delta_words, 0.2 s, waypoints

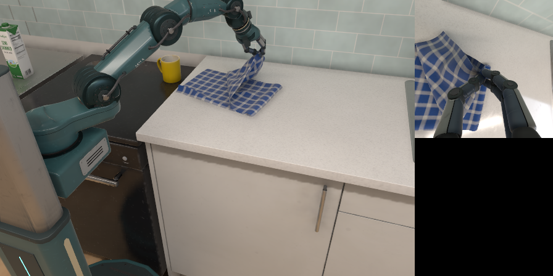R 155 497 1183, 47 81 36, 88 -38 -28, 0, tips 0 -6 123, 10 3 124, -10 3 124. Camera 699, -2 58 81, 100 4 0

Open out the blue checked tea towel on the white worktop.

R right 61 near 37 tipaway 11 cw 14 tipright 3t500529480i500476485m500477486
